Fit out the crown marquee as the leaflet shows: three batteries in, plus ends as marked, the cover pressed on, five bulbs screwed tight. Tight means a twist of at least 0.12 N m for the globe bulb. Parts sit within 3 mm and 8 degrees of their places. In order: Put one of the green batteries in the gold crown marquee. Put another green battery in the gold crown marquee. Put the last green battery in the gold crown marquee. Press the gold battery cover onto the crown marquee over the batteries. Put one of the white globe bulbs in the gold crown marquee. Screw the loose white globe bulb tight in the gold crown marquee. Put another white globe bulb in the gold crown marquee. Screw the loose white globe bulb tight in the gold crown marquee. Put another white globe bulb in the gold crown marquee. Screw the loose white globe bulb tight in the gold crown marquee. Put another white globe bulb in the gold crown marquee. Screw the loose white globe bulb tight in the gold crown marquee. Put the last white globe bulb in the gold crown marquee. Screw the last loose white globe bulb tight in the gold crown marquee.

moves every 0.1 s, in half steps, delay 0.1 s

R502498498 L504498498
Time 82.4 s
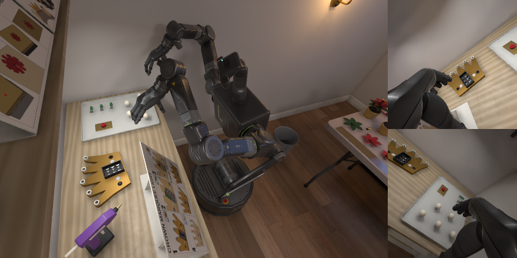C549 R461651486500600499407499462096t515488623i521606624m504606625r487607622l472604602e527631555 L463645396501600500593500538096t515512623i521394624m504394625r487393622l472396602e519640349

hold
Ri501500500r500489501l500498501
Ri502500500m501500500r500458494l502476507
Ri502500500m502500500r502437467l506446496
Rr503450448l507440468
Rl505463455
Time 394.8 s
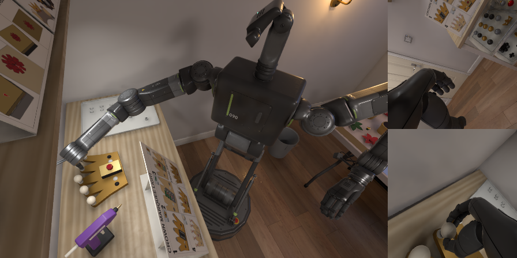C549 R376709373499600500450499586027t513525624i524567626m506566625r490542556l478542551e442646407 L642685316504589455594511531060t515491624i521416625m504416625r488415622l473416611e680572367

hold
hold
Rt503512497i499494498m500496499
R500500500t500503500i500499500m500499500
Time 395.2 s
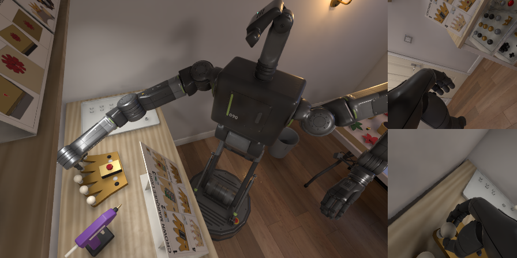C549 R376709373499600500452499588027t514525624i524567626m506566625r490542556l478542551e443646406 L642685316504589455594511531060t515491624i521416625m504416625r488415622l473416611e680572367

Rt500499500i500501500m500501500
R500500500500494500500t500499500i500501500m500502500
R500500500500462500500t500499500i500502500m500502500
R497500499500428500500t500498500i500503500m500503500e481494594
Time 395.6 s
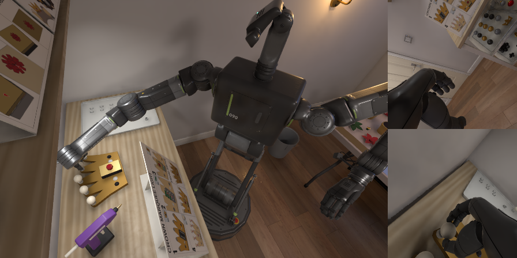C549 R376709373499600501437499578032t514522625i524570626m506568625r490542556l478542551e442646410 L642685315504589455594511531060t515491624i521416625m504416625r488415622l473416611e680572367

R498498501500408500500t500496500i500505500m500505500r500499502l500499501
R502500499499402498500t501497500i500504500r501497503l501497503
R503500497499398498500t501499500i500502500r500499506l500499504
R502500495500400500500t501501500r500499504l500499503
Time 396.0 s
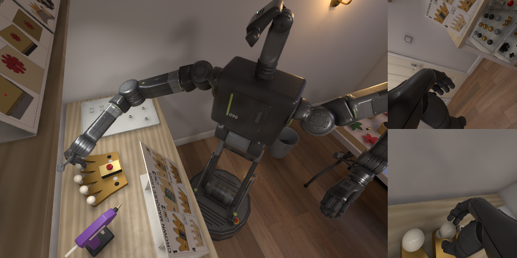C549 R376709373499600500404499528039t514519625i524574626m506573625r490540559l478540554e440642432 L642684316504589455594511531060t515491624i521416625m504416625r488415622l473416611e680572367

R501498496500398500500r500500503l500501504
R501498496499400498500r500500502l501499504
R499496496497410499500r500500502l501499504e499464543
R499498496498426501500r500500502
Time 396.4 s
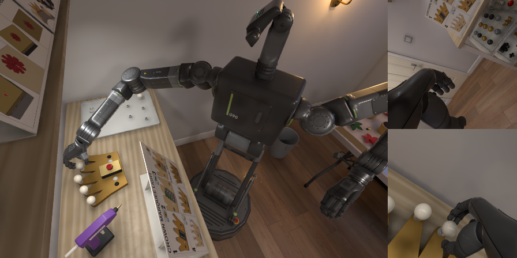C549 R376709372499600500411500454038t515520625i524574626m506573625r490540564l479539559e440636445 L642684316504589455594511531060t515491624i521416625m504416625r488415622l473416611e680572367

R497498497498436501500r500500502
R497498497498456501500r500500502
hold
hold
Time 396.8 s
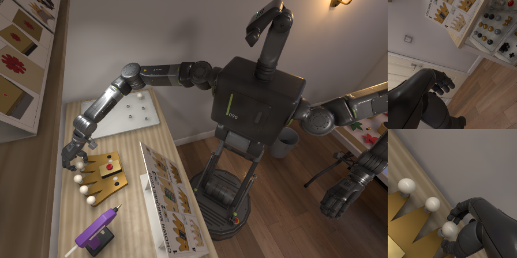C549 R376709372499600499426499433038t515520625i524574626m506573625r490540566l479539560e440634446 L642684316504589455594511531060t515491624i521416625m504416625r488415622l473416611e680572367

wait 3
R501500497
hold
R501500497
hold
hold
R497498497t500505500i500494500m500496500
R496498495t500506500m500495500
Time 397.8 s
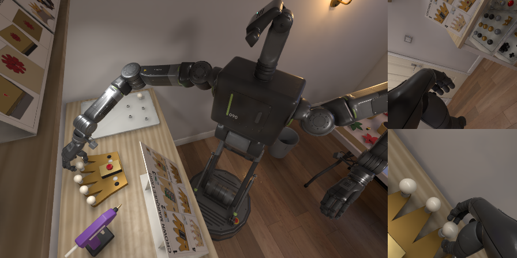C549 R376709372499600499425499433036t515521625i524572626m506572625r490540566l479539560e440635446 L642684316504589455594511531060t515491624i521416625m504416625r488415622l473416611e680572367

R494498494t500506500i500493500
Rt500500499i500493499m500495500
Rt500501499i500493499m500495500
R497500499500506500500i499499499m500495500
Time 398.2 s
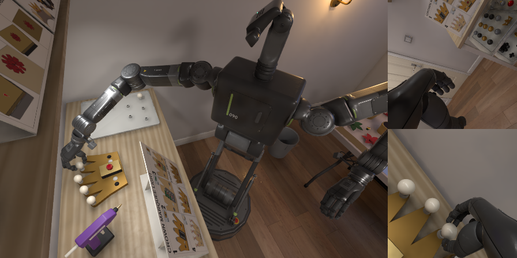C549 R375709371499600499425499434030t515521624i525565626m506566625r490540566l479539560e440635445 L642684316504589455594511531060t515491624i521416625m504416625r488415622l473416611e680572367

R499500498502528499500t501509499i499497499m500499499
R502500499502554499500t502517497i499494498m500497498r500500498l500500498e508524499
R502500499500570500500t502518496i499492498r500500497l501500497e509540490
R500500500500586500500t502516497m500495498r500500497
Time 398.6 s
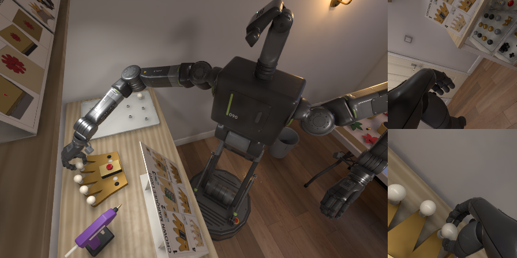C549 R375709372500600499408499460028t514524624i524566625m506567625r490540564l479539558e441639444 L642684316504589455594511531060t515491624i521416625m504416625r488415622l473416611e680572367

R499500498500596500500t503516496i498491498m500493497r500500497l501501497
R499500498501600502500t503518495i498490497r500500497
R499500498501602502500m499493497r500500497l500500498
R499500498502602499500r500500497l500500498
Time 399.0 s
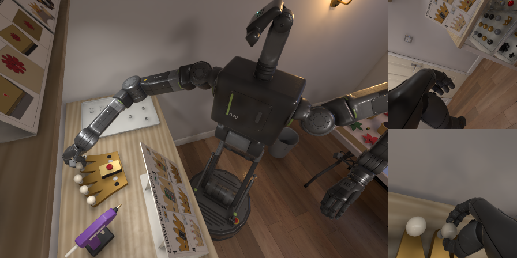C549 R375709372499600499404499530027t514524624i524565625m506566625r490540560l479540555e441647431 L642685316504589455594511531060t515491624i521416625m504416625r488415622l473416611e680572367

R502500499502598499500l500500498
R502500499502592499500
R502500499502584499500t504519496r500501498l500501498
R502500499502558499500
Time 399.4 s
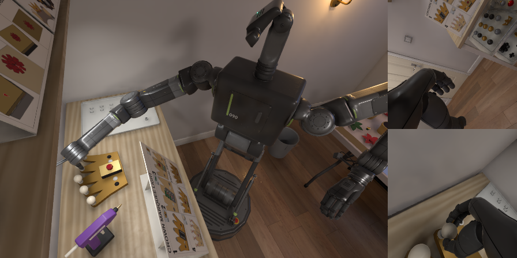C549 R375709373499600500443500582027t513524624i524566625m506566624r490540558l479540553e444649409 L642685316504589455594511531060t515491624i521416625m504416625r488415622l473416611e680572367

R501500497502524499500
Rr499502499l500501499
hold
R500500500500500500500
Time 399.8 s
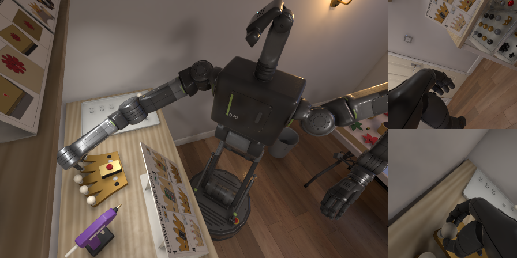C549 R376709373499600501452499588027t514524624i524566625m506566624r490542556l478541551e444648404 L642685316504589455594511531060t515491624i521416625m504416625r488415622l473416611e680572367

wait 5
R500500500
hold
hold
Rt502511498i499494499m500496499
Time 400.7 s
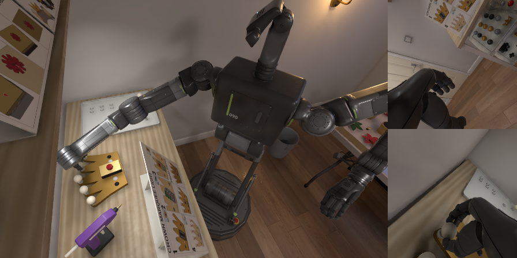C549 R376709373499600500452499588028t514524625i524567626m506566625r490542556l478542551e444648404 L642685316504589455594511531060t515491624i521416625m504416625r488415622l473416611e680572367

Rt500502500i500499500m500499500
Rt500499500i500501500m500501500
R499500498500494500500t500499500i500501500m500502500
R499500498500464500500t500498500i500502500m500502500e488504553
R499500498500434500500t500498500i500502500m500503500
R501500502500414500500t500496500i500504500m500504500
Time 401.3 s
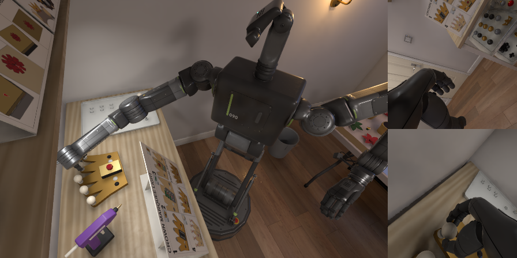C549 R375709373499600501433499574033t514521625i524569626m506569625r490542556l478542551e443649414 L642685315504589455594511531060t515491624i521416625m504416625r488415622l473416611e680572367

R500500500500404500500t500498500i500504500m500503500r500499502l500499501
R499500498500400500500r500500504l500499504
R499500496500398500500t501501500i499501500m500501501r500499503l500499503
R501498496499400498500r500499506l501499505
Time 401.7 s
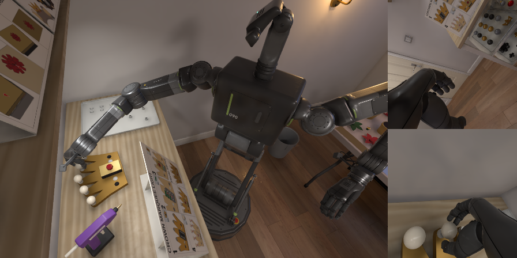C549 R375710373499600501402499522039t514519625i524573626m506572625r490542559l478541554e441646435 L642684316504589455594511531060t515491624i521416625m504416625r488415622l473416611e680572367

R501498496499400498500m501501500l500500503e497458567
R499498496498410501500r500499504l500500503
R497498499498420501500r500500502l500500502
R497498499497430499500r500500502
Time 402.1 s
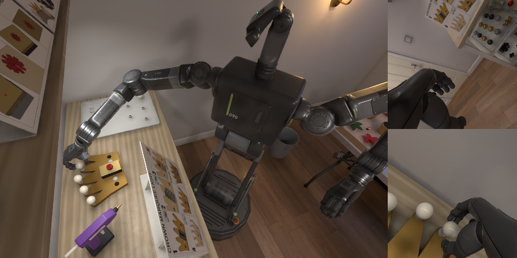C549 R376710372499600500410499456038t515520625i523573626m507573625r490540564l478540558e441639445 L642684316504589455594511531060t515491624i521416625m504416625r488415622l473416611e680572367

R497496497498452501500
hold
Rl501499501
hold
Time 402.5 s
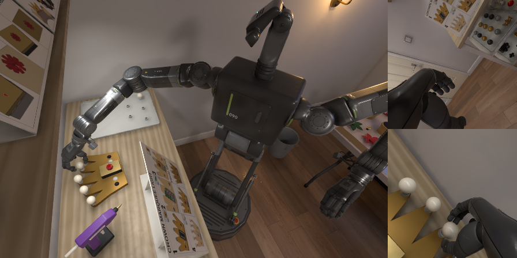C549 R376709372499600499426499433038t515520625i523573626m507573625r490540566l479539560e441639446 L642684316504589455594511531060t515491624i521416625m504416625r488415622l473416611e680572367

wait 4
R501498496
hold
hold
hold
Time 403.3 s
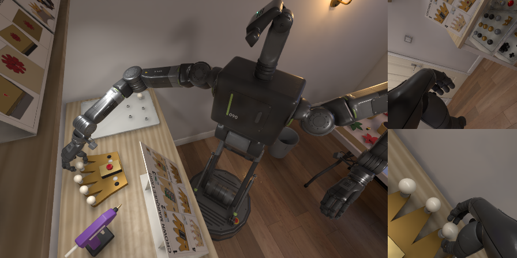C549 R376709372499600499426499433038t515520625i523573626m507573625r490540566l479539560e441639446 L642684316504589455594511531060t515491624i521416625m504416625r488415622l473416611e680572367

R499500498t500506500i500495500m500496500
Ri500494500m500495500
R497500499t500506500i500494500m500495500
Rt500501500i500494500m500495500
Ri500499499m500495500
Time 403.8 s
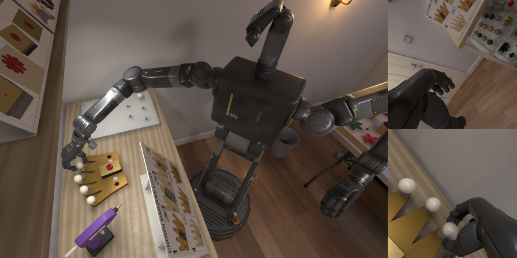C549 R375709372499600499426499433030t515523625i524567626m507568625r490540566l479539560e441639446 L642684316504589455594511531060t515491624i521416625m504416625r488415622l473416611e680572367

R497500499500506500500t500507498i500497499m500499499
R500500500502530499500t501515496i499495498m499497498r500500498l500500498
R499500498500556500500t501521494i499491498m499494497r500500497l501500497e506524494
R499498498500574500500t502520495m499492498r500500497e511544483
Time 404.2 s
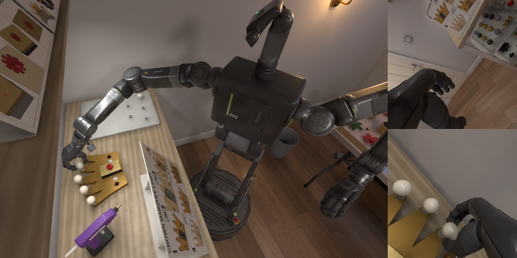C549 R375710372499600500414499449028t515525624i524567625m506568625r490540564l479539558e441641445 L642684316504589455594511531060t515491624i521416625m504416625r488415622l473416611e680572367

R497498499500588500500r500500497l501501497
R497498499500596500500i498490497m500492497r500500497
R499498498501600502500m500493497r500500497l500500498
R500498500501602502500r500500497l500500498
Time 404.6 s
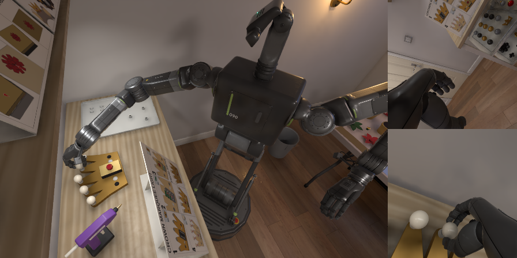C549 R375710372499600499401499513027t515525624i524567625m506567625r490540561l479540555e443650435 L642685316504589455594511531060t515491624i521416625m504416625r488415622l473416611e680572367

R500498500502602499500
R500498500502598499500r500501497l500501498
R502498499502594499500
R502498499502584499500
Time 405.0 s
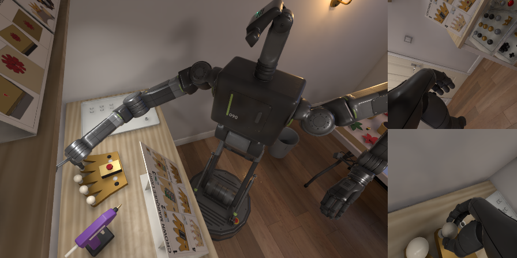C549 R375710373499600500439499580027t515525624i524567625m506567625r490541557l479541552e445653413 L642684316505589455594511531060t515491624i521416625m504416625r488415622l473416611e680572367

R502498499502552499500r500501499l500501499
hold
R502498499501504502500
Rr499501499
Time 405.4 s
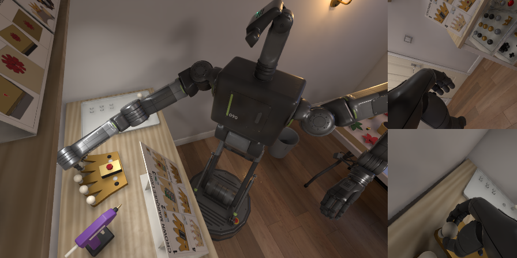C549 R376710373499600501453499588027t515526624i524567625m506567625r490541557l478541551e446651403 L642684316505589455594511531060t515491624i521416625m504416625r488415622l473416611e680572367

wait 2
Rt501509498i499495499m500496499
Rt500499500i500499500m500499500r501500500
R500498500500498500500i500501500m500501500
R499498498500492500500t500499500i500501500m500502500
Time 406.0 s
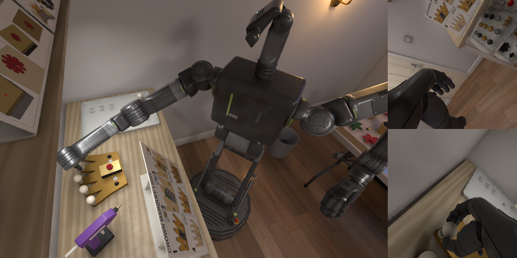C549 R376709373499600501452499588030t515524625i524568626m506568625r490542556l478542551e446651404 L642684316504589455594511531060t515491624i521416625m504416625r488415622l473416611e680572367

R499498498500464500500t500498500i500502500m500502500
R500500500500434500500t500497500i500502500m500503500e485514593
R500500500499414498500t500496500i500504500m500504500r499500503l500498502
R500500500499404498500r499499504l501497503
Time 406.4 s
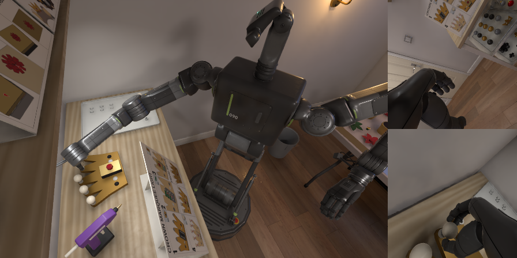C549 R376710373499600500417499555037t515521625i524572626m506573625r490542558l478540552e444653419 L642685316504589455594511531060t515491624i521416625m504416625r488415622l473416611e680572367

R499500498500400500500t500499500m500501500r500497504l501499505
R501500496500400500500r500499505l500500504
R501498496499398498500r500500504l500499503
R499498498499400498500r500501503l500500502
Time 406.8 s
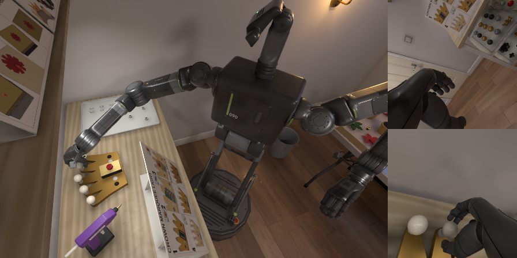C549 R376710372499600501400499495039t515520625i524574626m506573625r490540563l478539557e443649439 L642684316504589455594511531060t515491624i521416625m504416625r488415622l473416611e680572367

R497496499498408501500r500500502l500500502e493458551
R499498496498418501500r500500502l501500502
R497496497497430499500
R497496497497456499500
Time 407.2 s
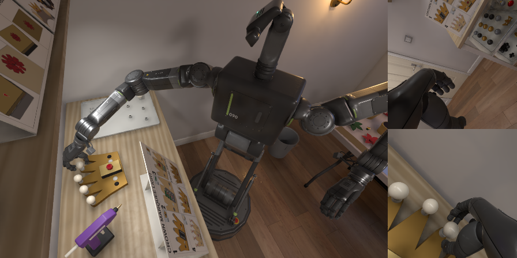C549 R376710372500600500423500436039t515520625i524574626m506573625r490540566l479539559e442643446 L642684316504589455594511531060t515491624i521416625m504416625r488415622l473416611e680572367

R495496498498482501500
hold
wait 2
Rt500506500i499494500m501495500
R498498501
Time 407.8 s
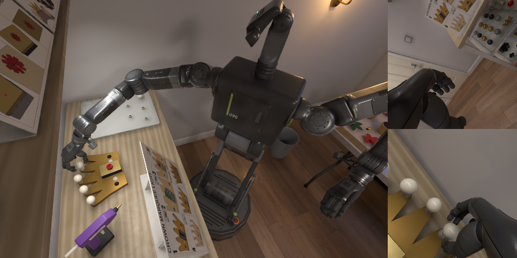C549 R376709372499600499426499433036t515521625i524572626m506572625r490540566l479539559e442642446 L642684316504589455594511531060t515491624i521416625m504416625r488415622l473416611e680572367

R496498501500502500500t500506500i500493500m500495500
Rt500500499i500493500m500495500
R496498499t500505499i500497499m500498499
R497498499500506500500t500512497i499495498m500496498r500500498l500501498
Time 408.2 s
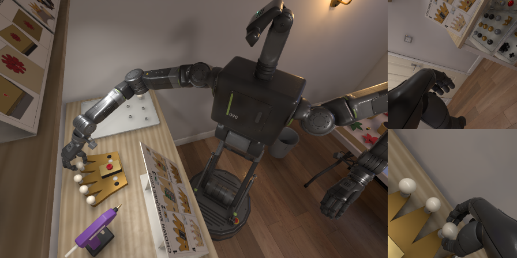C549 R375709372499600499425499433030t515523625i524567626m507568626r490540566l479539559e442642446 L642684316504589455594511531060t515491624i521416625m504416625r488415622l473416611e680572367

R499498498500530500500t501519495i499493497m499494497r500500497l500500497e504510501
R500498500500558500500t501520495r500500497e508528493
R499498498500576500500i499492498m500493498r500500497l501500497
R499498498501590502500i498491498r500500497
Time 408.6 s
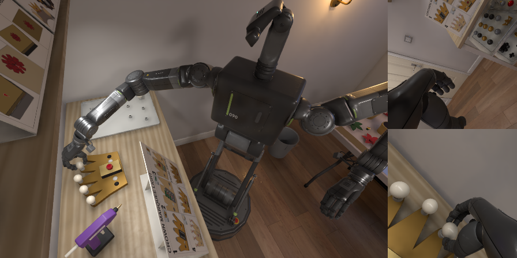C549 R375709372500600499410499456027t515525624i524567625m506567625r490540563l479539557e443647445 L642684316505589455594511531060t515491624i521416625m504416625r488415622l473416611e680572367

R499498498501598502500r500500497l501501498
R499498498500600500500r500500497l500500498
R499498498500602500500
R500500500502602499500r500501497l500501498
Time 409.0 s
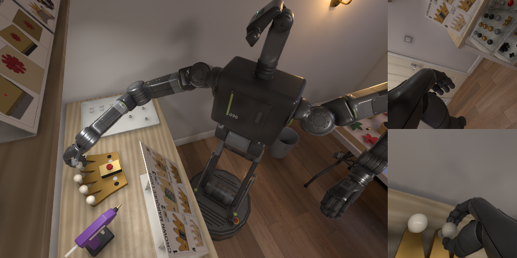C549 R375709373499600499403499524027t515525624i524567626m507568625r490540559l479539554e445654430 L642684316504589455594511531060t515491624i521416625m504416625r488415622l473416611e680572367

R502500499502598499500
R501500497502592499500
R503500497502580499500r499501499l500501499
R503500497502550499500
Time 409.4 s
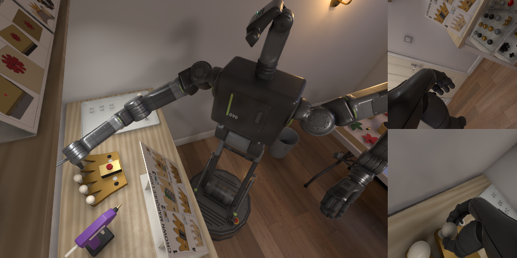C549 R375709373499600500446499584027t514525624i524567626m507568625r490541557l479541552e446654406 L642685316504589455594511531060t515491624i521416625m504416625r488415622l473416611e680572367

hold
Rt503517495r500501499
hold
hold
